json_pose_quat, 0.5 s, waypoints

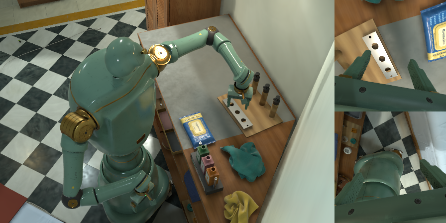R 301 -170 764, 0 0 -100, 0 -100 0, 110. L 408 421 992, 1 0 -100, -88 -47 0, 74. Base. Camera 873 -654 2423, -39 46 -79, 77 63 -2
{"right": {"position": [0.301, -0.170, 0.764], "rotation": [0.000, -1.000, 0.000, 0.001], "gripper": 0.110}, "left": {"position": [0.408, 0.421, 0.992], "rotation": [0.001, -0.858, 0.514, -0.003], "gripper": 0.074}, "base": [0.000, 0.000, 0.000]}

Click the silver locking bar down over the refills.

{"right": {"position": [0.300, -0.170, 0.764]}, "left": {"position": [0.382, 0.504, 0.937], "rotation": [-0.001, -0.976, 0.219, 0.000]}}
